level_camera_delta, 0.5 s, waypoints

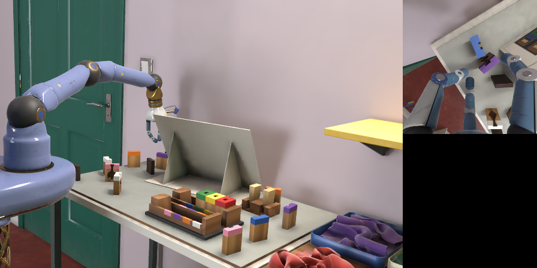R -162 441 1985, 11 99 11, -16 13 -98, 47, tips 0 -12 147, 61 35 147, -11 6 147. Base. Camera 574, 1 20 98, 100 -6 0

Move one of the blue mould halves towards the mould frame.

R532518503503508501501i500500500m500500500
